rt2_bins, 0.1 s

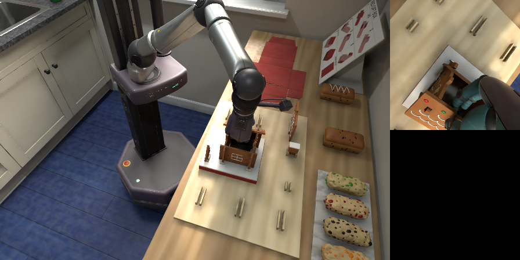R 586 95 993, -43 56 -71, 41 -58 -70, 0, tips 16 38 124, 25 53 125, 7 53 125, -10 43 56, -22 42 51. Base. Camera 951 -358 1612, -55 38 -74, 58 81 -1

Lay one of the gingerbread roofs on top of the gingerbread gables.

0 129 127 129 128 128 128 252 128 125 128 128 130 127 128 130 128 128 128 128 128 128 128 128 128 128
